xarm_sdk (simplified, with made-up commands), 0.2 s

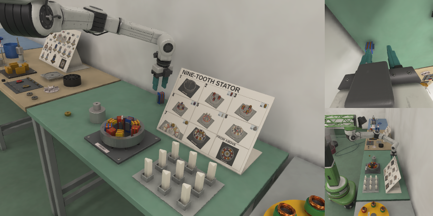R 915 -9 129, 5 17 -98, -97 23 -1, 46. Base. Camera -1 -755 616, 70 55 -46, 64 -77 5
arm.set_servo_cartesian([915.0, -9.3, 128.9, -179.6, 10.0, -103.5])
arm.set_gripper_position(412)
base.move(0.0, 0.0, 0.0)

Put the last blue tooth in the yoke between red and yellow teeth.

arm.set_servo_cartesian([961.5, 19.1, 124.4, -179.8, 11.6, -107.5])
